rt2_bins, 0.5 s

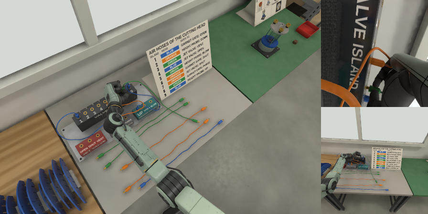R 918 8 111, 38 -82 -43, 92 37 12, 0, tips 22 41 128, 25 67 131, 8 54 76, -13 52 67. Base. Camera 384 187 948, 36 -30 -88, -52 -85 7

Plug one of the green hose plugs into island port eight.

0 129 125 145 128 128 128 243 127 121 130 127 135 130 128 128 128 128 128 128 128 128 128
